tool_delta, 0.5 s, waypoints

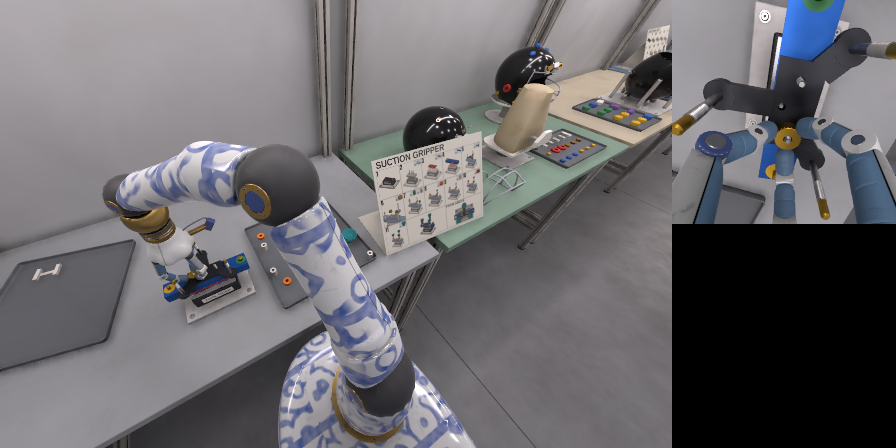R -360 537 337, 0 100 0, 19 0 -98, 21, tips 0 -15 147, 19 11 147, -16 10 147. Base. Head -30 47. Camera 657, 0 73 68, 100 0 0

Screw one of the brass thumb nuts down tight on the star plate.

R501501500500500614481t500505497i491494496m508495496 B500500500
